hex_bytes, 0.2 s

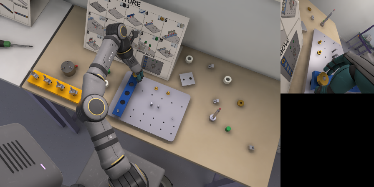R -12 1064 520, 0 100 1, 56 0 -83, 37, tips 12 14 105, 18 65 106, 3 64 106. Base. Camera 1126, 1 93 38, 100 -1 0

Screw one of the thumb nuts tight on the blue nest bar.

8008008008008008007F28008008008008057F4800800800800800800
